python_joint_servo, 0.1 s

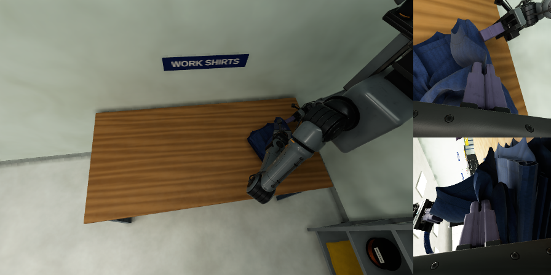R joints 20 44 -90 67 -3 57 -76, 253 -136 128, 3 99 -15, 7 -16 -99, 2. L joints -20 44 -53 122 -7 -21 -142, 188 6 232, 31 -74 -60, -66 -62 42, 5. Torso joints 692. Base. Camera -27 792 1271, 35 -28 -89, -50 -86 8
right.servo_j([0.350, 0.762, -1.567, 1.175, -0.052, 1.001, -1.334])
right.gripper.move(0.002)
left.servo_j([-0.342, 0.764, -0.930, 2.124, -0.118, -0.371, -2.479])
left.gripper.move(0.005)
torso.move(0.692)
base.move(0.000, 0.000, 0.000)

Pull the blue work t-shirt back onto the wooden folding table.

right.servo_j([0.365, 0.845, -1.583, 1.333, -0.042, 0.841, -1.374])
right.gripper.move(0.000)
left.servo_j([-0.379, 0.795, -0.936, 2.162, -0.074, -0.340, -2.530])
left.gripper.move(0.006)
